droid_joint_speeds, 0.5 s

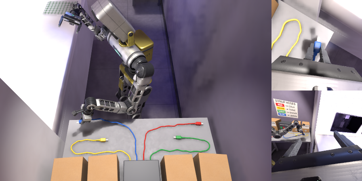R joints -5 43 66 124 -56 86 -47, 297 -349 417, 65 76 -7, 72 -58 37, 110. L joints 24 9 -13 108 15 -102 3, 507 171 106, 44 -11 -89, -26 -97 -1, 21. Torso joints 483. Base. Camera 492 794 1272, -30 -45 -84, -84 54 1

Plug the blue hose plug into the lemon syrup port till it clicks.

[0.00, 0.00, 0.00, 0.00, 0.00, 0.00, 0.00, 0.00, -0.31, 0.24, 0.46, 0.61, 0.05, -0.39, 0.17, 1.00, 0.000, 0.000, 0.000, 0.000]
